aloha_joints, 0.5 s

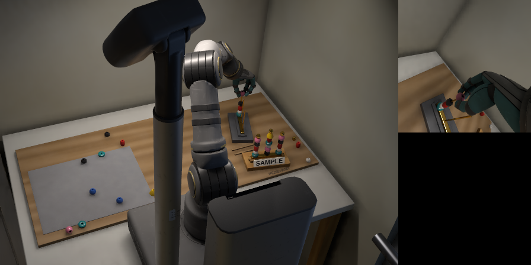R joints 5 32 -26 93 -29 40 78, 478 -297 138, 0 -2 -100, 11 -99 2, 12, tips 13 27 104, 20 52 105, 5 51 104. Torso joints 584. Base. Camera -686 390 1160, 67 -31 -67, -38 -92 5
[0.092, 0.560, -0.459, 1.630, -0.505, 0.695, 1.355, 0.14, 0.013, 0.027, 0.104, 0.020, 0.052, 0.105, 0.005, 0.051, 0.104, 0.584, 0.000, 0.000, 0.000]

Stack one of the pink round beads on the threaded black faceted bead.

[0.082, 0.605, -0.468, 1.650, -0.513, 0.643, 1.397, 0.00, 0.014, 0.034, 0.102, 0.019, 0.046, 0.103, 0.005, 0.049, 0.104, 0.584, 0.000, 0.000, 0.000]
